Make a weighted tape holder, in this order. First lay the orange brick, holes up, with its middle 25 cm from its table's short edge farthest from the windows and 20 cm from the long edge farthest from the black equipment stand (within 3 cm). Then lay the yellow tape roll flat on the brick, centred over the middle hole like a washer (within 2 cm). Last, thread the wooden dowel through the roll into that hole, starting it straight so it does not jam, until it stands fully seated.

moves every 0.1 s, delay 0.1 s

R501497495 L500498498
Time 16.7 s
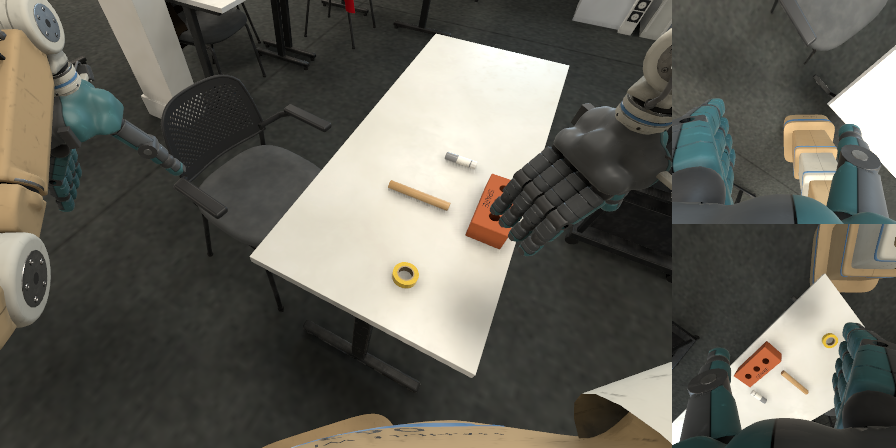C553 R590611340500600500404500474156t500404681i543593684m514593684r486593684l457593684e636523274 L394615367500600500596500527157t500597680i543407683m514407683r486407683l457407683e404578290 E484553

E490492
L499499498 E466473
L499499498 E439451
E424438
E431443
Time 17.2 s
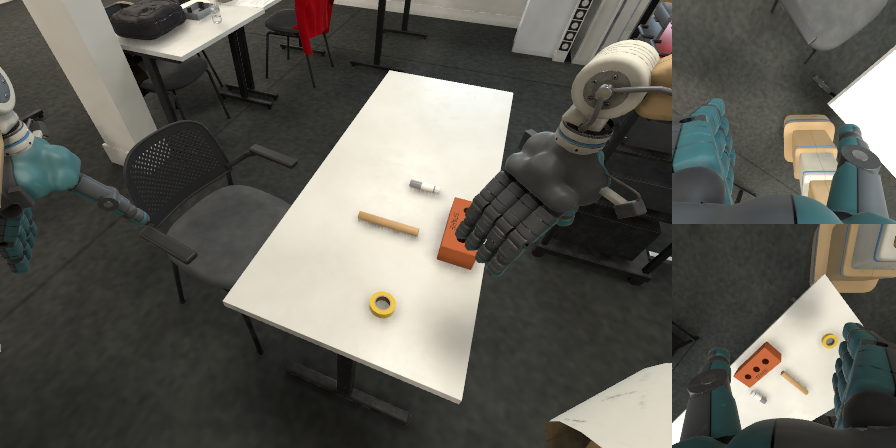C544 R567614355500600499411500455156t500404681i543593684m514593684r486593684l457593684e625526299 L369619342500600500589500545157t500597680i543407683m514407683r486407683l457407683e394581268 E473543

E455463
hold
hold
hold
R503496497
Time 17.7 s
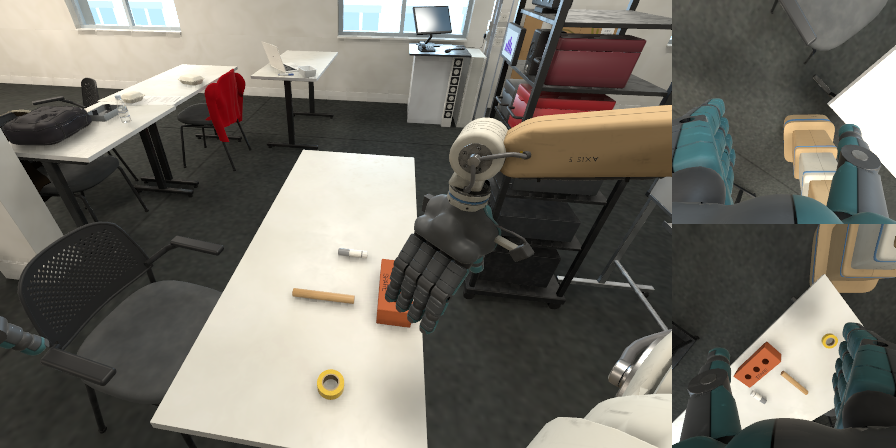C536 R546617363500600499419500442156t500404681i543593684m514593684r486593684l457593684e612529317 L353621320500600500581500558157t500597680i543407683m514407683r486407683l457407683e389584251 E464536

hold
hold
R502502506t500503500i500496500m500496500r500496500l500496500
R500508516t500509500i500491500m500491500r500491500l500491500
R498512520t500511500i500488500m500488500r500488500l500488500
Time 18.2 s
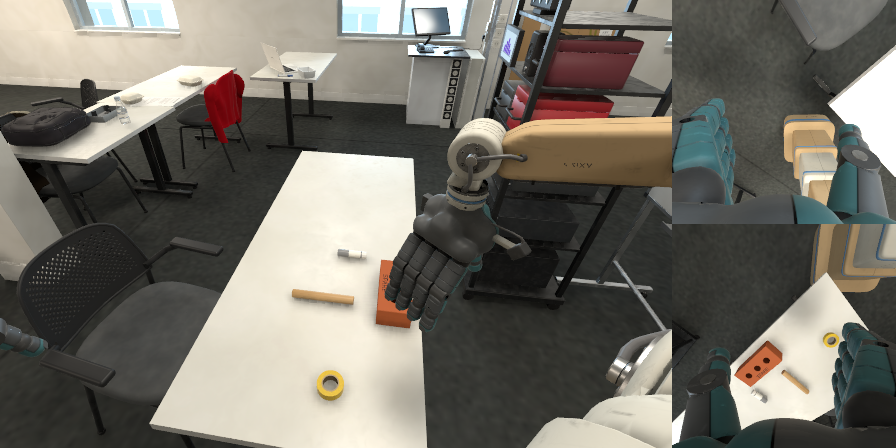C536 R546619367500600499419499442156t500407681i543589684m514589684r486589684l457589684e613543318 L353621320500600500581500558157t500597680i543407683m514407683r486407683l457407683e389584251 E464536

R497514524t500510499
R495518532t500504501i500499500m500499500r500499500l500499500
R494517530t500499499i500500499m500500499r500500499l500500499
R496510515t500501500i500501500m500501500r500501500l500501500
R499501502t500511502i500495501m500495501r500495501l500495501
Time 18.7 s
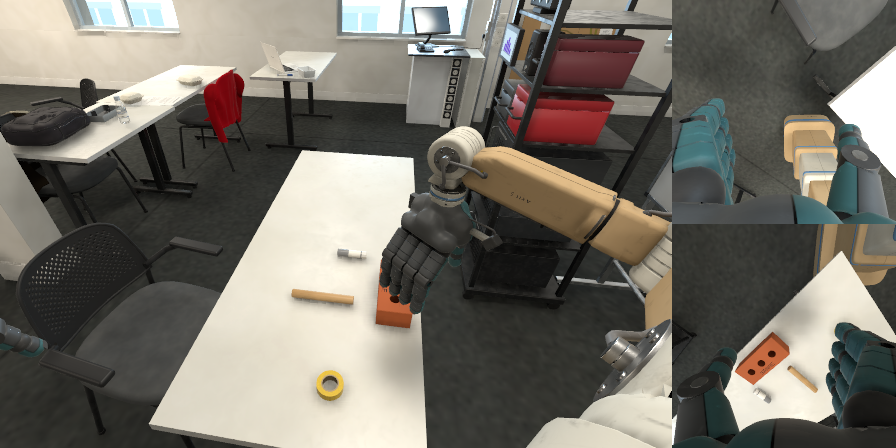C536 R544627380500600498419499442141t500415681i543582684m514582684r486582684l457582684e602572321 L353622320500600500581500558157t500597680i543407683m514407683r486407683l457407683e389584250 E464536

Rt500500499i500498500m500498500r500498500l500498500
Rt500500499i500499500m500499500r500499500l500499500
Rt500509502i500496501m500496501r500496501l500496501
Rt500500499i500501500m500501500r500501500l500501500
R500497498t500507501i500497500m500497500r500497500l500497500
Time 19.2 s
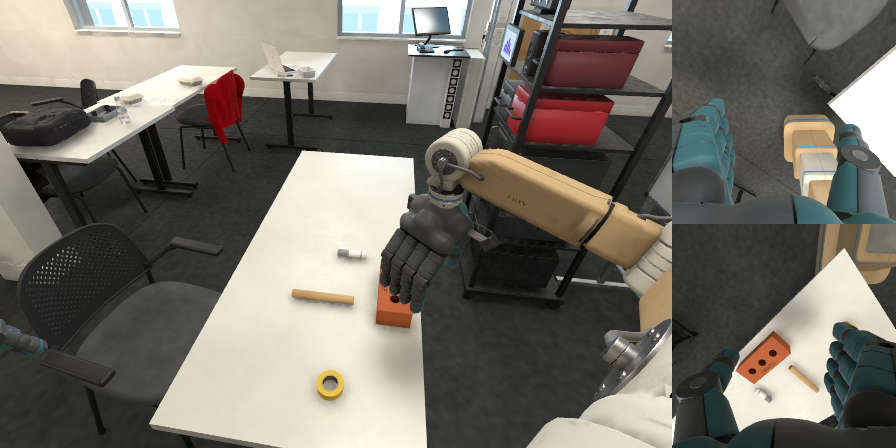C536 R544627381500600499419500442130t500421682i543578684m514578684r486578684l457578684e602572322 L353621320500600500581500558157t500597680i543407683m514407683r486407683l457407683e389584251 E464536

Rt500497499i500502499m500502499r500502499l500502499
Rt500496498i500501499m500501499r500501499l500501499
R501497498
Rt500497499
R500499499
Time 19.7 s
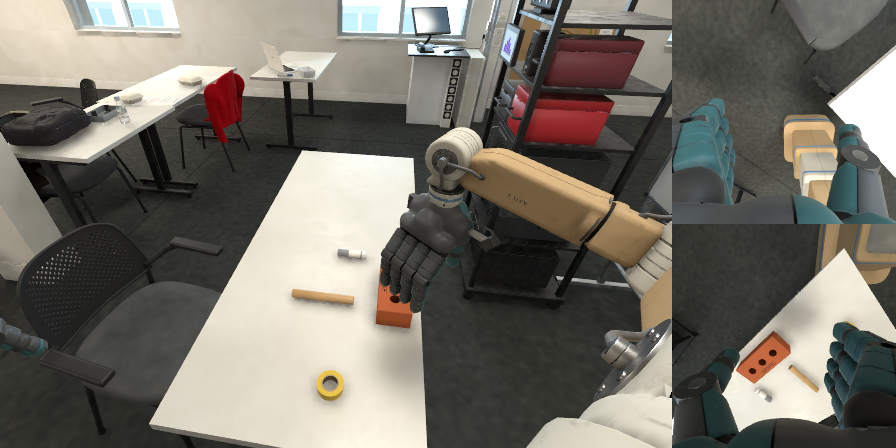C536 R544627380500600500419500442135t500419680i543579683m514579683r486579683l457579683e603571322 L353621320500600500581500558157t500597680i543407683m514407683r486407683l457407683e389584251 E464536

R499504505501504501500
R499509512501508503500
R498514520502513504500
R497519525502516505500
R497521528503517505500
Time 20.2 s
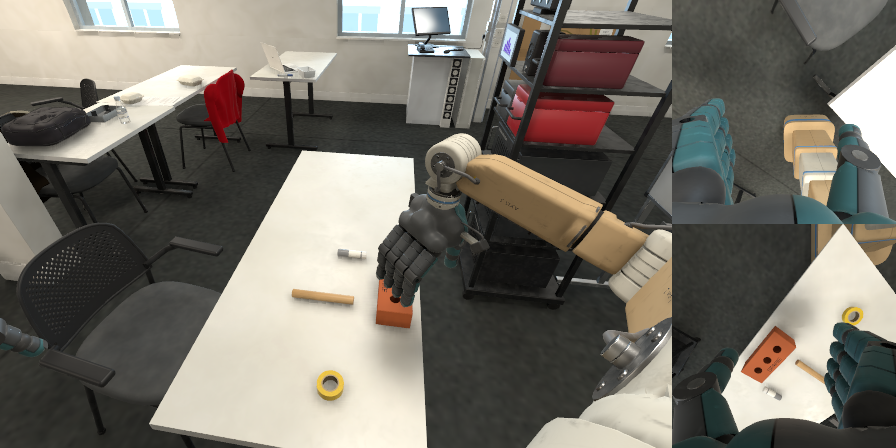C536 R543634389495600501410496457135t500418680i543579683m514579683r486579683l457579683e598578323 L353621320500600500581500558157t500597680i543407683m514407683r486407683l457407683e389584251 E464536

R496520529503518505500
R496520529503518505500
R496521529504518505500
R496522530504518505500
R496522530504518505500
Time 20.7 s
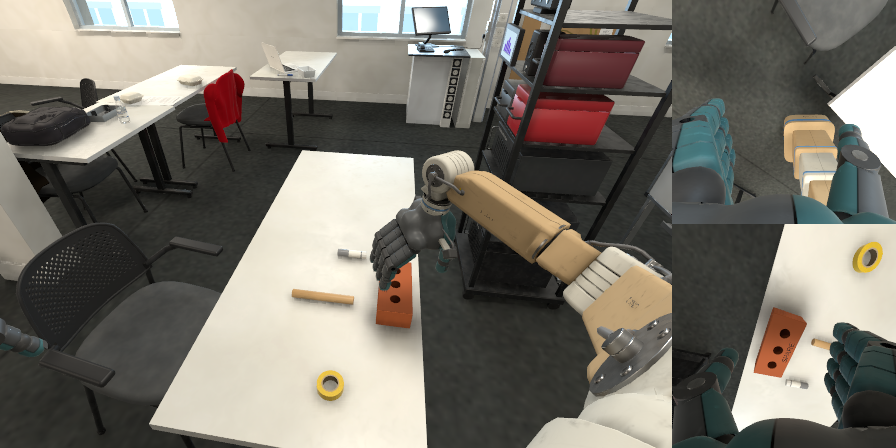C536 R541646406487599508401488489135t500418680i543579683m514579683r486579683l457579683e587586326 L353621320500600500581500558157t500597680i543407683m514407683r486407683l457407683e389584251 E464536

R497520529504517505500
R498518526503516505500
R499514521503513504500
R499511515503510503500
R499505508503506501500
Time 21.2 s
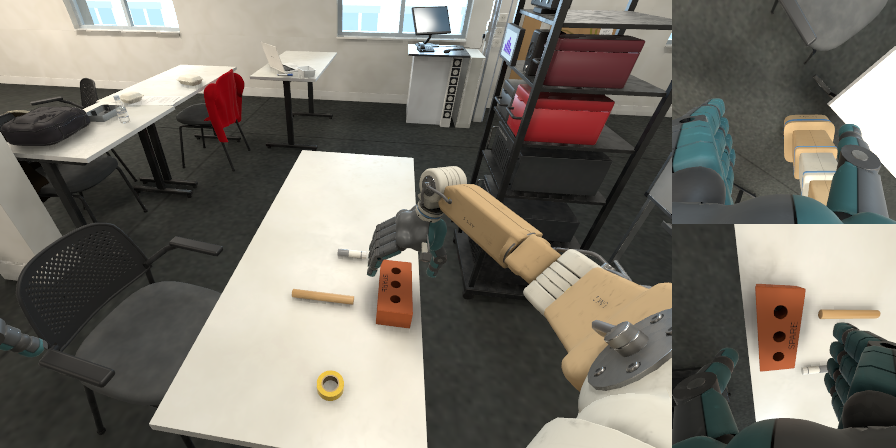C536 R540656419482597515403479514135t500418680i543579683m514579683r486579683l457579683e578590329 L353621320500600500581500558157t500597680i543407683m514407683r486407683l457407683e390584250 E464536

hold
hold
hold
hold
hold
hold
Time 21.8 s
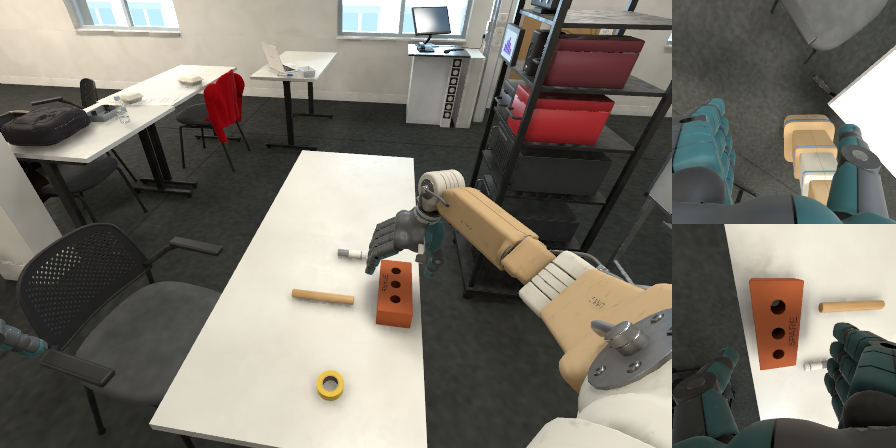C536 R540657420482597517403479516135t500418680i543579683m514579683r486579683l457579683e578590329 L353621320500600500581500558157t500597680i543407683m514407683r486407683l457407683e389584250 E464536

R500497498
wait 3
R499509498t500505500i500495500m500495500r500495500l500495500
R498521499500500501500t500507502i500497501m500497501r500497501l500497501
R497531499t500502500i500498500m500498500r500498500l500498500
R497533499t500504500i500498500m500498500r500498500l500498500
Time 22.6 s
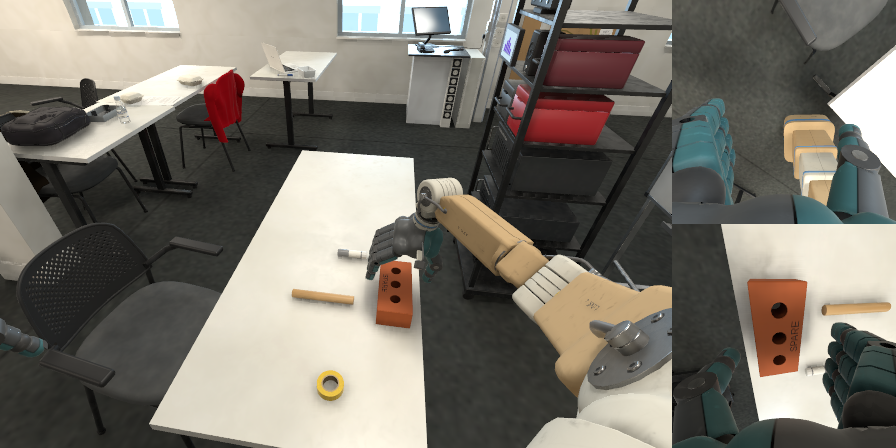C536 R539665421481597517404478516128t500422681i543576684m514576684r486576684l457576684e574593329 L353621320500600500581500558157t500597680i543407683m514407683r486407683l457407683e389584250 E464536

R499533498t500512502i500494501m500494501r500494501l500494501
R501530497t500501500i500499500m500499500r500499500l500499500
R501523497t500498499
R500516497
R500507498
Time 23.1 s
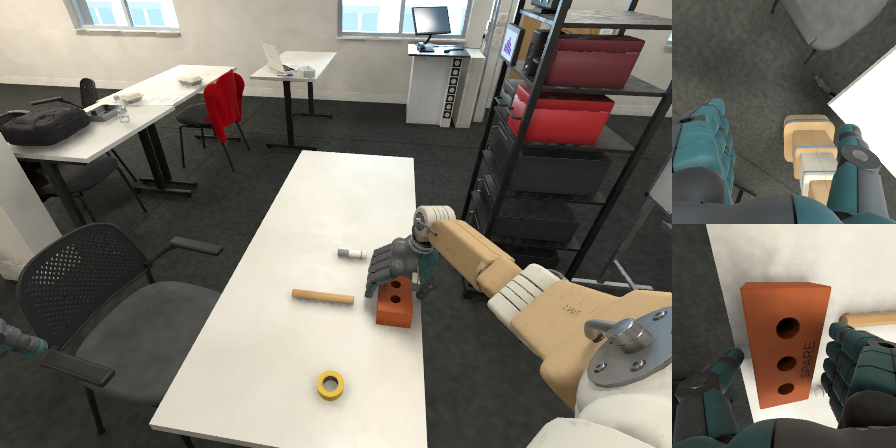C536 R539681420481597517404478515124t500424681i543574684m514574684r486574684l457574684e567596329 L353621320500600500581500558157t500597680i543407683m514407683r486407683l457407683e390584250 E464536

hold
hold
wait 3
Rt500506500i500495500m500495500r500495500l500495500
Rt500511500i500490500m500490500r500490500l500490500
Rt500512500i500489500m500489500r500489500l500489500
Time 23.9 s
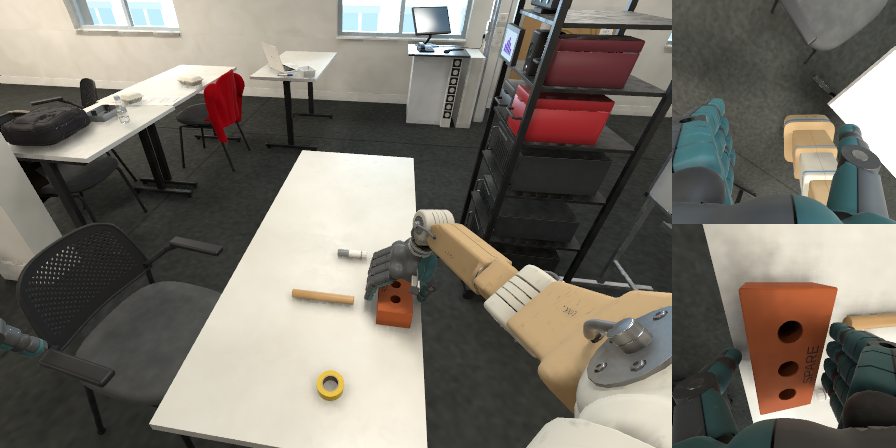C536 R539682420481597517404479516121t500425680i543572684m514572684r486572684l457572684e567597329 L353621320500600500581500558157t500597680i543407683m514407683r486407683l457407683e390584250 E464536

Rt500512500i500489500m500489500r500489500l500489500
Rt500512500i500489500m500489500r500489500l500489500
Rt500512500i500489500m500489500r500489500l500489500
Rt500512500i500489500m500489500r500489500l500489500
Rt500499500i500488500m500488500r500501500l500501500
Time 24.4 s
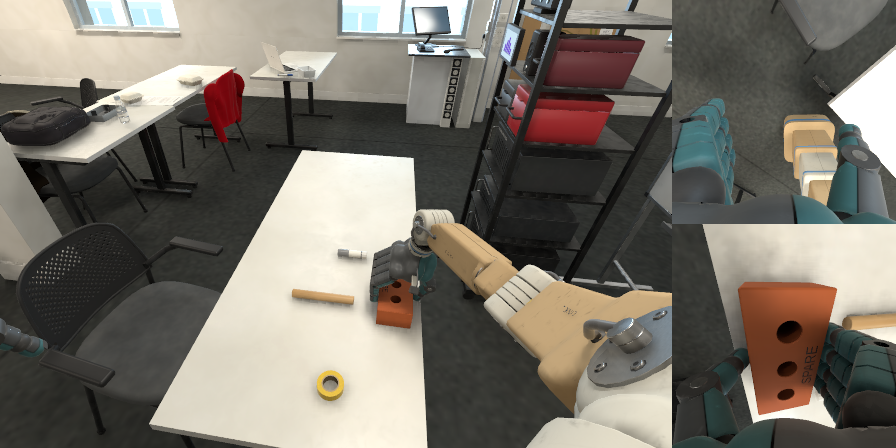C536 R539682420481597517404479516091t500439680i543556684m514556684r486556684l457556684e567597329 L353621320500600500581500558157t500597680i543407683m514407683r486407683l457407683e390584250 E464536

Rt500506500i500499500m500499500r500499500l500499500
Rt500519499i500496499m500496499r500496499l500496499
Rt500531496i500491499m500491499r500491499l500491499
Rt500533496i500488499m500488499r500488499l500488499
Rt500532495i500486499m500486499r500486499l500486499
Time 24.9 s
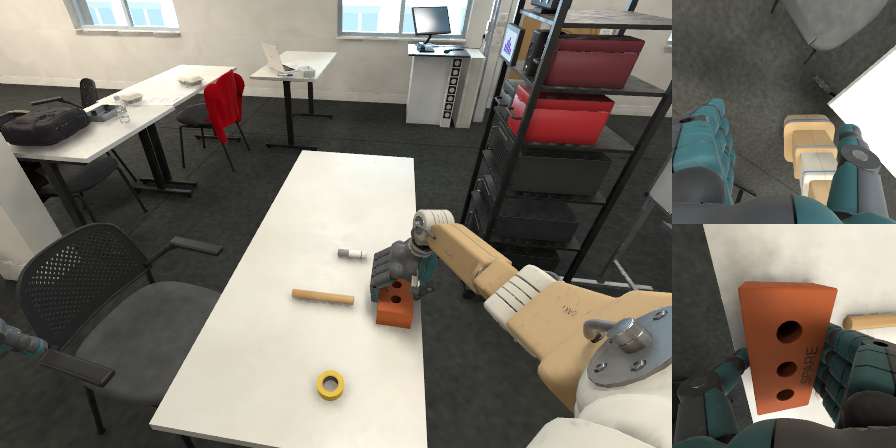C536 R539682420481597517404479516088t500441680i543555683m514555683r486555683l457555683e567597329 L353621320500600500581500558157t500597680i543407683m514407683r486407683l457407683e390584250 E464536

Ri500485499m500485499r500485499l500485499
hold
R500497497
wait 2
R500496498
hold
R500495498
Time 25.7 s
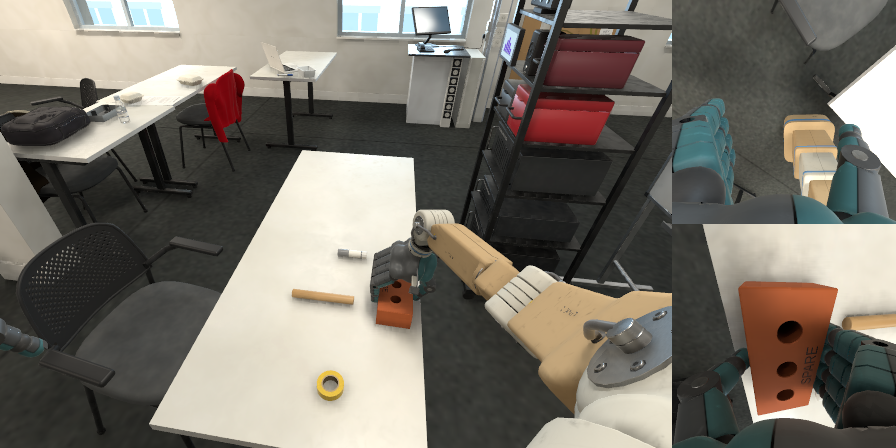C536 R539682420481597517404479516088t500441680i543555684m514555684r486555684l457555684e567597328 L353621320500600500581500558157t500597680i543407683m514407683r486407683l457407683e390584250 E464536

R499489498
R497480497
R493475496
R491475496
R493484497
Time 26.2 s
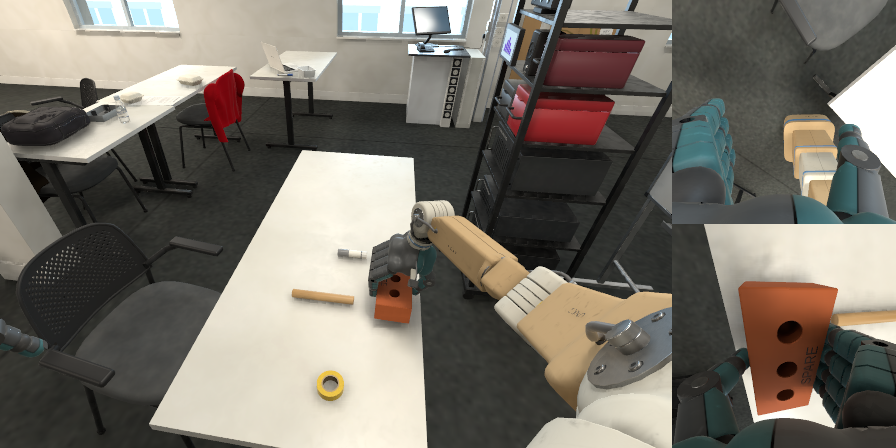C536 R537673419481597518404479516088t500441680i543555684m514555684r486555684l457555684e571596327 L353621320500600500581500558157t500597680i543407683m514407683r486407683l457407683e389584250 E464536

R497493498
hold
hold
hold
hold
R489495502502500504500
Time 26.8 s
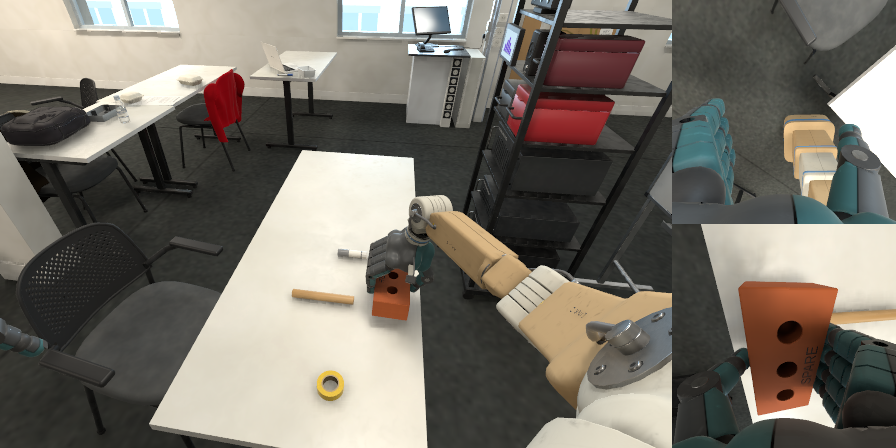C536 R536672419481597517404479516088t500441680i543555684m514555684r486555684l457555684e571596328 L353621320500600500581500558157t500597680i543407683m514407683r486407683l457407683e390584250 E464536

R476492507505499508500
R464490511507498511500
R456488513509497514500
R452484514510498515500
R453480514511499516500
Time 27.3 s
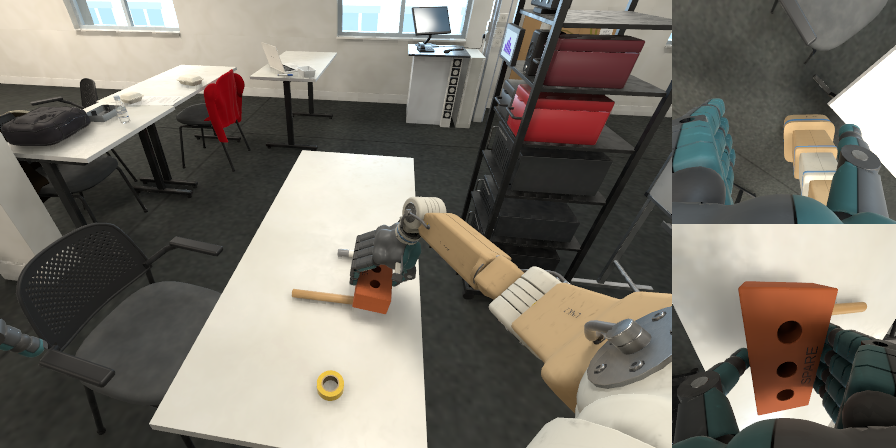C536 R519668425463589526409460509088t500441680i543555684m514555684r486555684l457555684e567598328 L353622320500600500581500558157t500597680i543407683m514407683r486407683l457407683e390584250 E464536

R453477514511500517500
R455476515511501516500
R457473516511502516500
R460471515511502516500
R463469515511503516500
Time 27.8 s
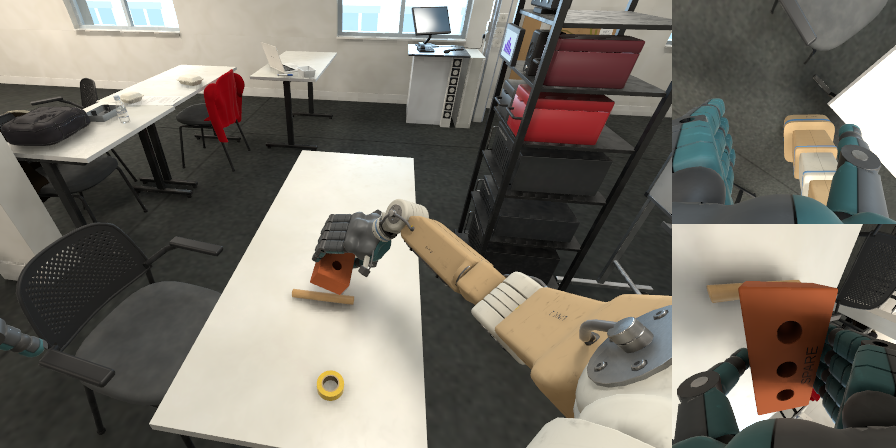C536 R495656435441568543424434500088t500441680i543555684m514555684r486555684l457555684e561600328 L353621320500600500581500558157t500597680i543407683m514407683r486407683l457407683e390584250 E464536

R465469515510505516500
R469468516510506516500
R471466516510507516500
R476467516509509515500
R480469514508510514500
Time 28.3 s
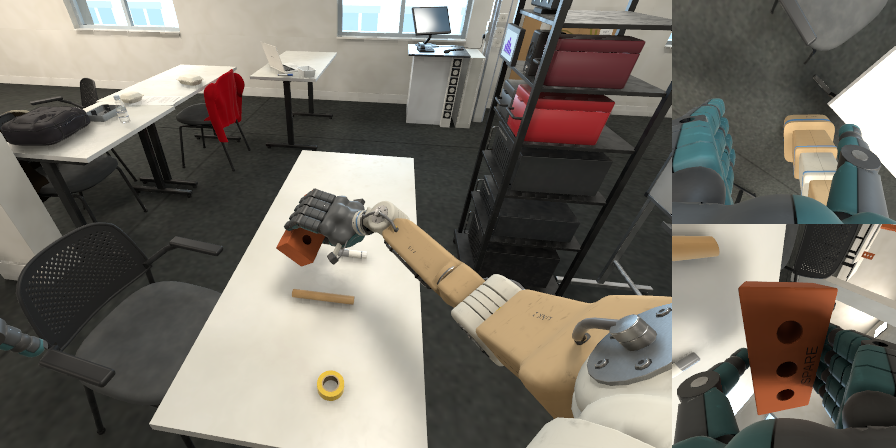C536 R477640445430540559446416493088t500441680i543555684m514555684r486555684l457555684e553601328 L354621320500600500581500558157t500597680i543407683m514407683r486407683l457407683e390584250 E464536

R485469514508511514500
R489469513507512514500
R493472512505513513500
R495474511504514513500
R499477510503515512500
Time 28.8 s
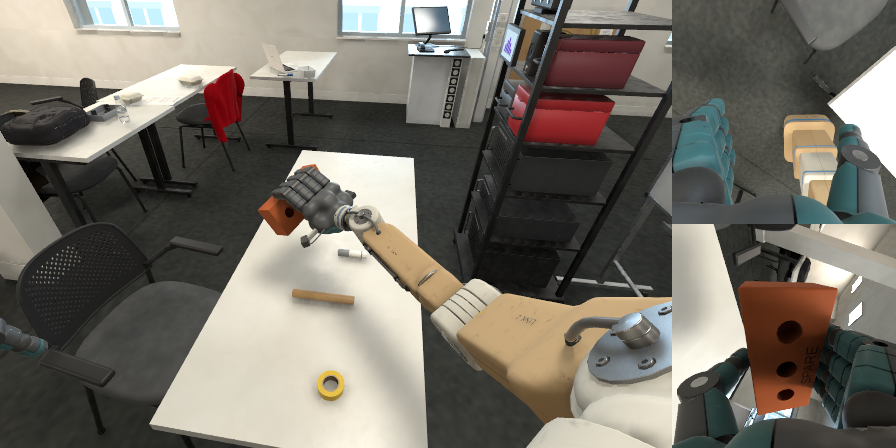C536 R471626454438516576467406493088t500441680i543555684m514555684r486555684l457555684e545603328 L354621320500600500581500558157t500597680i543407683m514407683r486407683l457407683e390584250 E464536

R502480508502515511500
R505484506501516510500
R506488505499517510500
R507492503497517509500
R507496500495517508500
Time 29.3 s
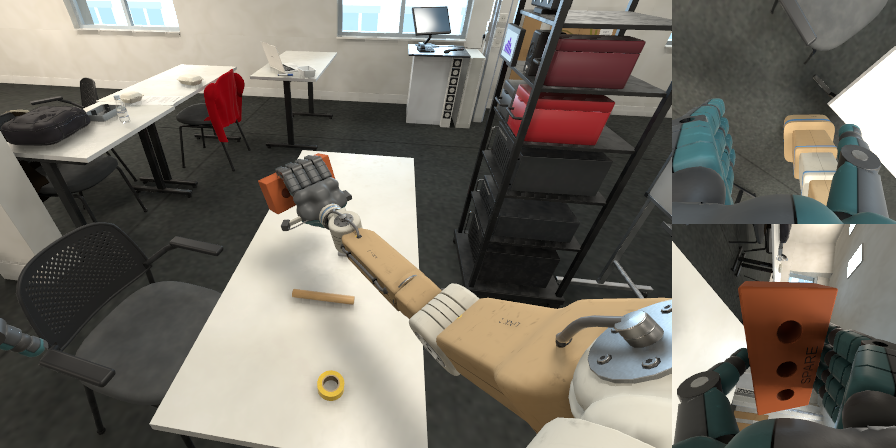C536 R473620461460505592486401499088t500441680i543555684m514555684r486555684l457555684e537604326 L354621320500600500581500558157t500597680i543407683m514407683r486407683l457407683e390584250 E464536

R508502497494516508500
R508506495493516507500
R507511493491516506500
R505514490490515505500
R503519487488513504500
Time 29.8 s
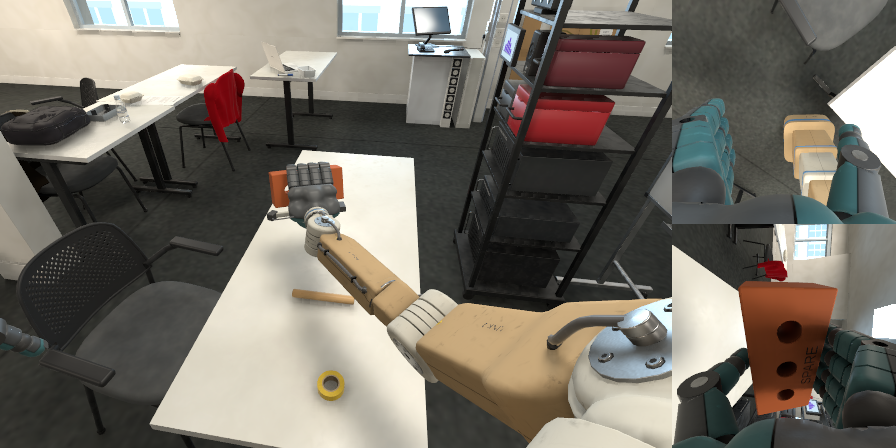C536 R477625461487515598501401515088t500441680i543555684m514555684r486555684l457555684e529605324 L354621320500600500581500558157t500597680i543407683m514407683r486407683l457407683e390584250 E464536

R503522484487513503500
R501524481486512503500
R498526478484510502500
R496527474483509501500
R494527471483508501500
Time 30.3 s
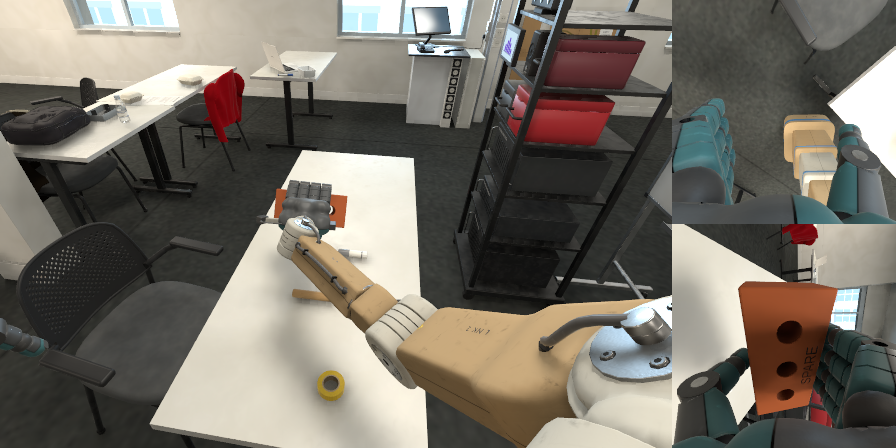C536 R478640452506540592512409539088t500441680i543555684m514555684r486555684l457555684e521605322 L354621320500600500581500558157t500597680i543407683m514407683r486407683l457407683e390584250 E464536

R491528468483507501500
R488528465482506500500
R487527461481505500500
R487524459481504500500
R487521457481503499500
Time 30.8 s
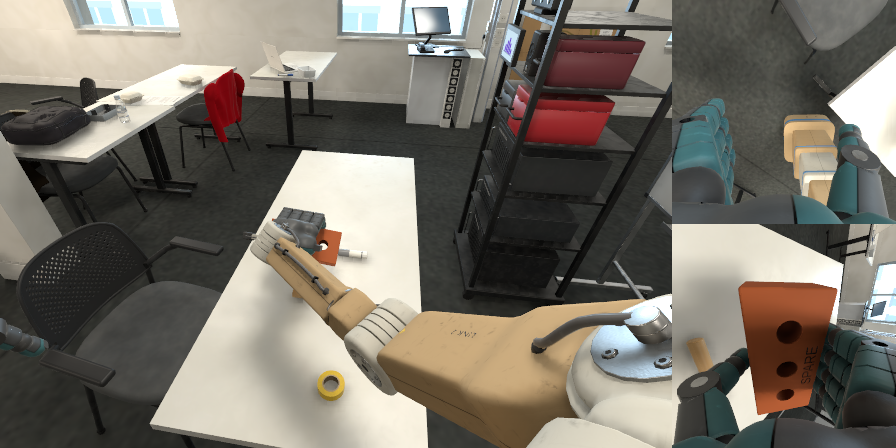C536 R473657433515567572519426565088t500441680i543555684m514555684r486555684l457555684e514605319 L354622320500600500581500558157t500597680i543407683m514407683r486407683l457407683e391584250 E464536

R485520456480501499500
R484517455480500499500
R484514454480500499500
R483512453481499499500
R483510453481498500500
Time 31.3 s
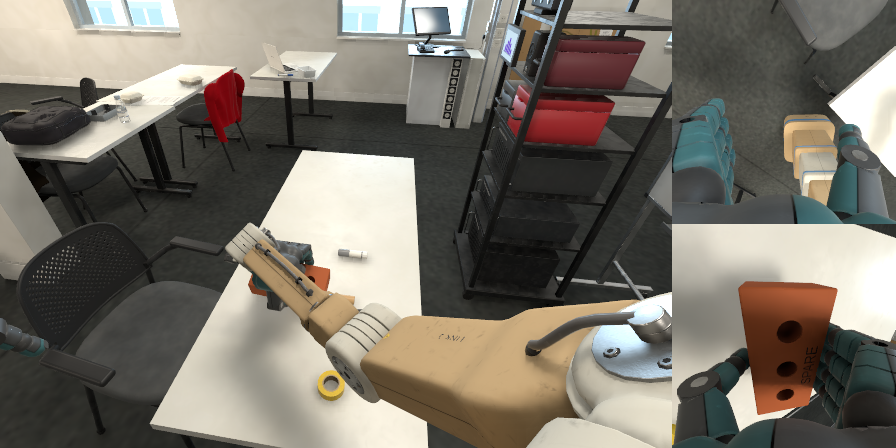C536 R464668409517588544518453586088t500442680i543555684m514555684r486555684l457555684e508604317 L354622320500600500581500558157t500597680i543407683m514407683r486407683l457407683e391584251 E464536

R484508454481497500500
R487508458483497499500
R492516470488498499500
R497523484494499500500
R501521494497500500500
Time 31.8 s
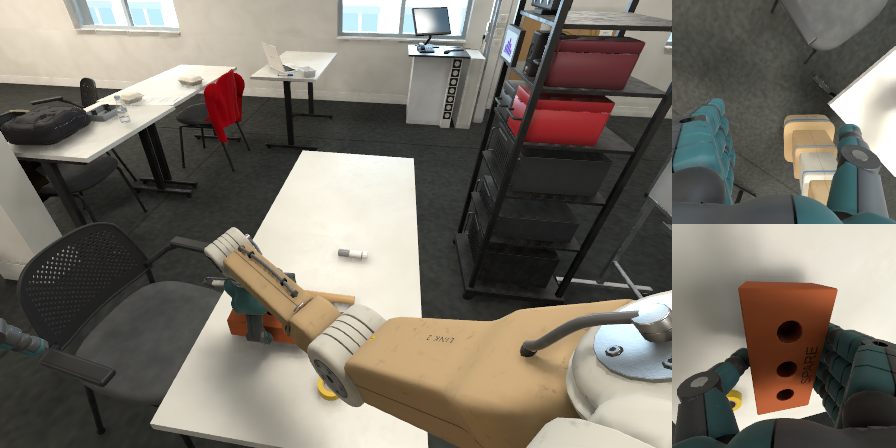C536 R456676389517597520514478597088t500442680i543555684m514555684r486555684l457555684e503601316 L354622320500600500581500558157t500597680i543407683m514407683r486407683l457407683e391584251 E464536

R502514497
R502504499
hold
hold
hold
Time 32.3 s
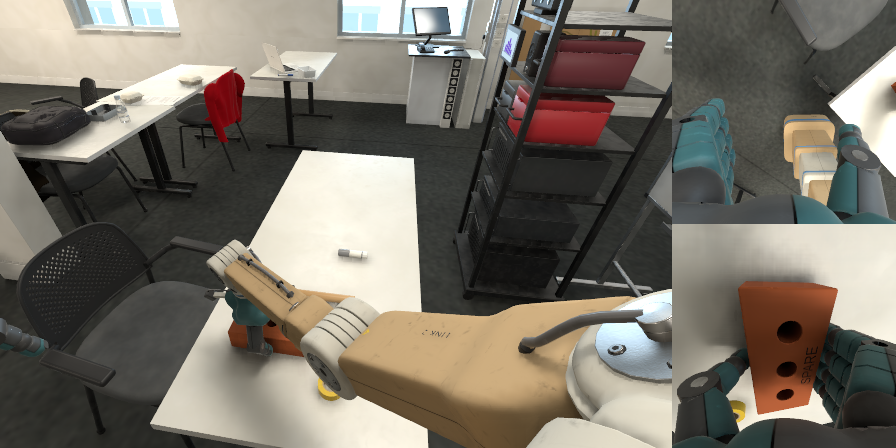C536 R456682389517597518514480597087t500442680i543555684m514555684r486555684l457555684e502600317 L354622320500600500581500558157t500597680i543407683m514407683r486407683l457407683e391584251 E464536

Rt500516499i500493500m500493500r500493500l500493500
Rt500501500i500501500m500501500r500501500l500501500
Rt500499500
R502498498t500499500i500502500m500502500r500502500l500502500
Rt500498500i500502500m500502500r500502500l500502500
Rt500498500i500503500m500503500r500503500l500503500
Rt500492500i500508500m500508500r500508500l500508500
Rt500487500i500511500m500511500r500511500l500511500
Rt500489501
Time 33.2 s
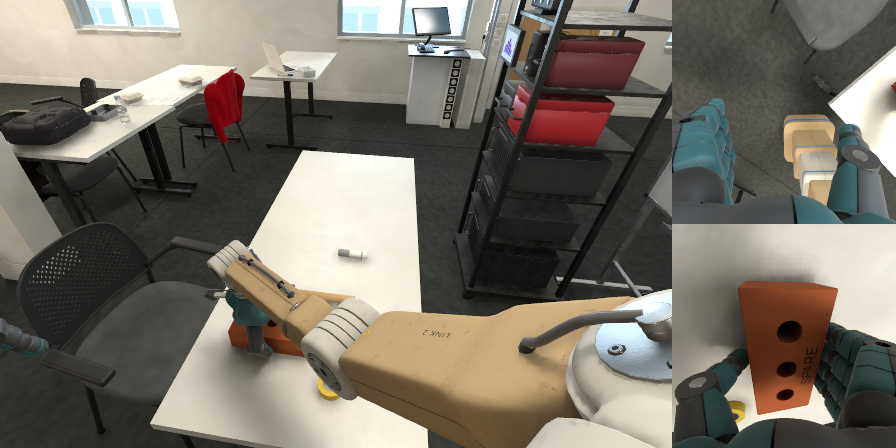C536 R456682389517597518514480597104t500434680i543564684m514564684r486564684l457564684e502600317 L354622320500600500581500558157t500597680i543407683m514407683r486407683l457407683e391584251 E464536

Rt500494501
hold
hold
Ri500501500m500501500r500501500l500501500
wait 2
R501486499
R502472498
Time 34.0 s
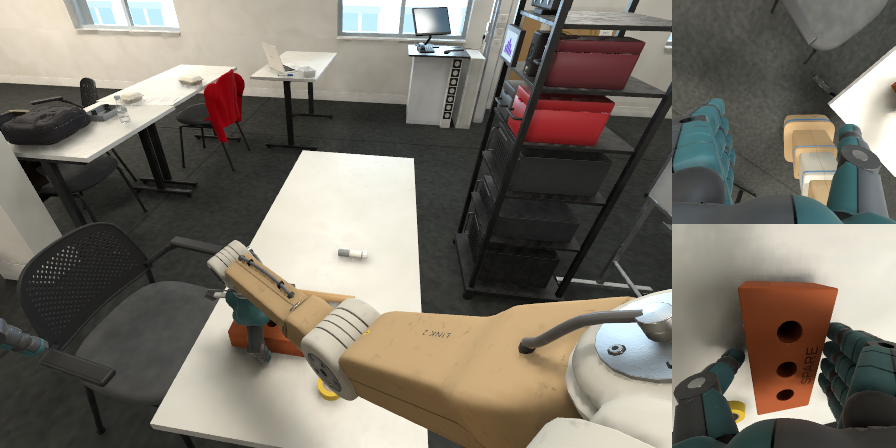C536 R456680389517597518514480597116t500427681i543569684m514569684r486569684l457569684e502601316 L354622320500600500581500558157t500597680i543407683m514407683r486407683l457407683e391584251 E464536

R506460494500501501500
R513458487499502502500
R525466479498504504500
R536479471497506505500
R541492465496508506500
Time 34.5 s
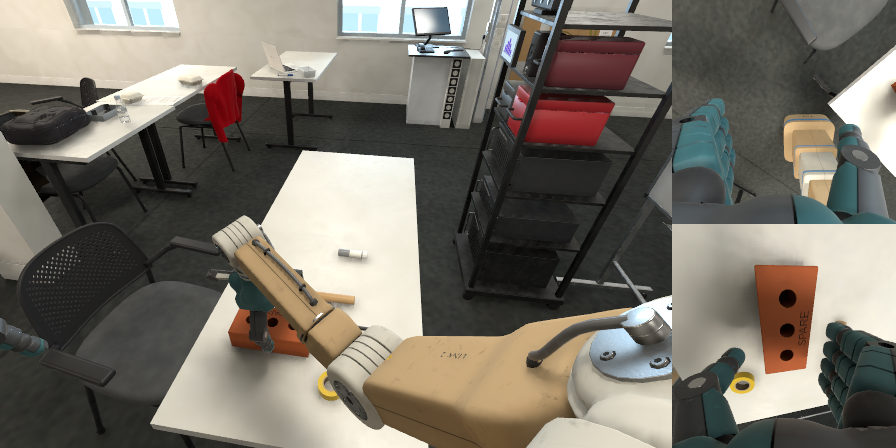C536 R465663380511598516520482596116t500428681i543569684m514569684r486569684l457569684e515612309 L354622320500600500581500558157t500597680i543407683m514407683r486407683l457407683e391584251 E464536

R541499463495508506500
R541505464495508506500
R540510466495508506500
R537515468495507506500
R533517471496506505500
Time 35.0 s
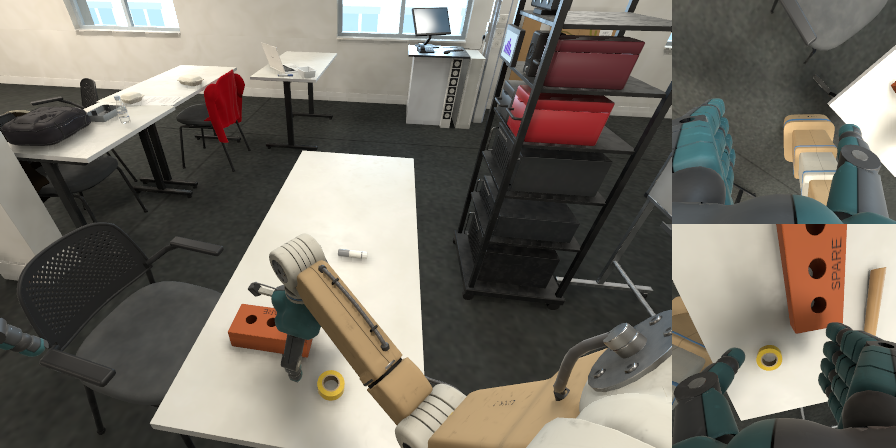C536 R485666362500600509536491593116t500428681i543569684m514569684r486569684l457569684e537624296 L354621320500600500581500558157t500597680i543407683m514407683r486407683l457407683e390584251 E464536

R526516476497505504500
R520512482497504503500
R511506489
R504501496
R500499499
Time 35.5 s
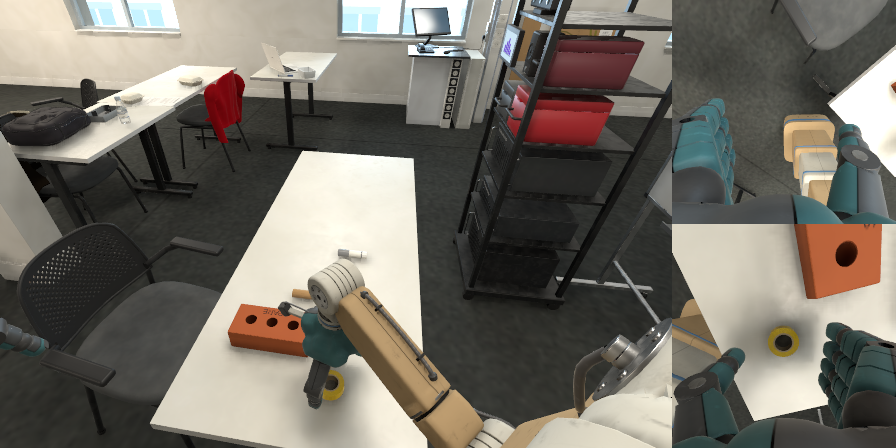C536 R493672355496600506541496591116t500428681i543569684m514569684r486569684l457569684e547627289 L354621320500600500581500558157t500597680i543407683m514407683r486407683l457407683e390584251 E464536

R500499499500500500500
hold
R501500499t500501500i500498500m500498500r500498500l500498500
R501509500t500507500i500492500m500492500r500492500l500492500
R502519500t500511500i500489500m500489500r500489500l500489500
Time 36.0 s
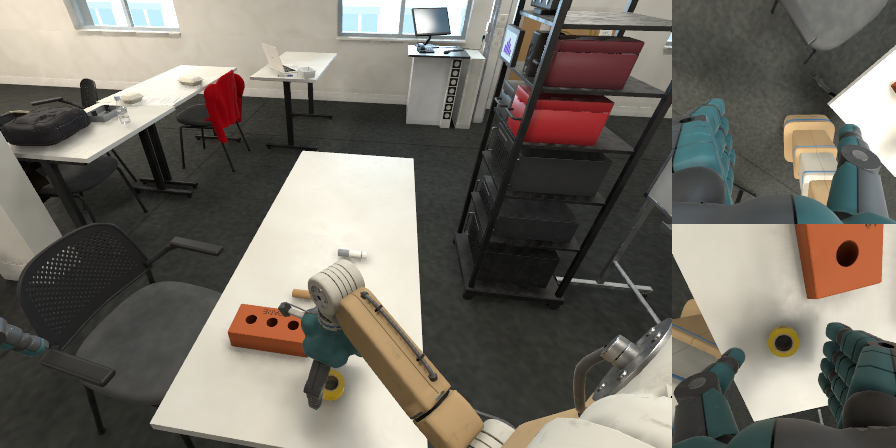C536 R493674355496600506541496591112t500429681i543567684m514567684r486567684l457567684e548627288 L354621320500600500581500558157t500597680i543407683m514407683r486407683l457407683e390584251 E464536

R502525500t500511500i500490500m500490500r500490500l500490500
R502525500t500504500i500495500m500495500r500495500l500495500
R501520500t500504500i500497500m500497500r500497500l500497500
R500513499t500500499i500500499m500500499r500500499l500500499
R500505498t500505500i500498500m500498500r500498500l500498500
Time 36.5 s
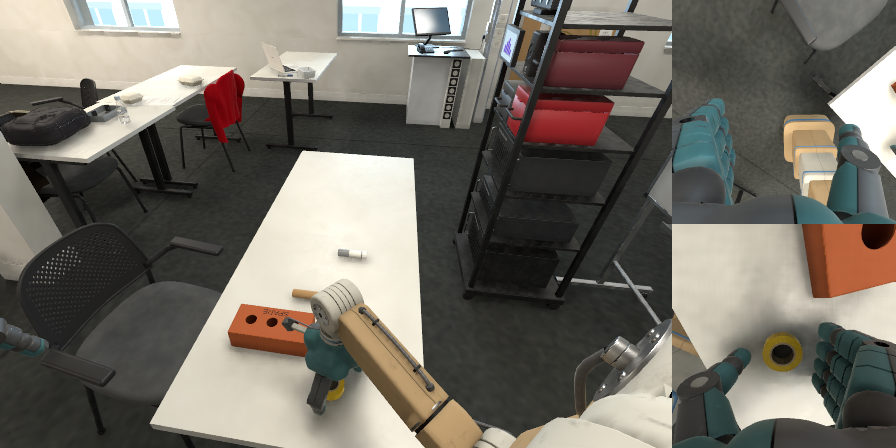C536 R494686355496600506541496591094t500437681i543557684m514557684r486557684l457557684e547628286 L354621320500600500581500558157t500597680i543407683m514407683r486407683l457407683e390584251 E464536

Rt500501500i500499500m500499500r500499500l500499500
Rt500504500i500498500m500498500r500498500l500498500
Rt500509500i500496500m500496500r500496500l500496500
Rt500501500i500500501m500500501r500500501l500500501
Ri500501500m500501500r500501500l500501500
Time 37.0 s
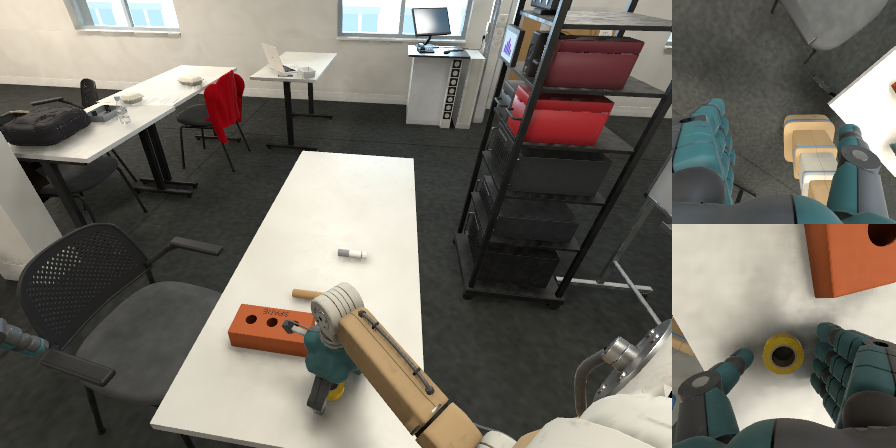C536 R494686355496600506541496591087t500443681i543555684m514555684r486555684l457555684e547628285 L354622320500600500581500558157t500597680i543407683m514407683r486407683l457407683e390584251 E464536

R501499500
R501500501
hold
hold
hold
Rt500505500i500494500m500494500r500494500l500494500
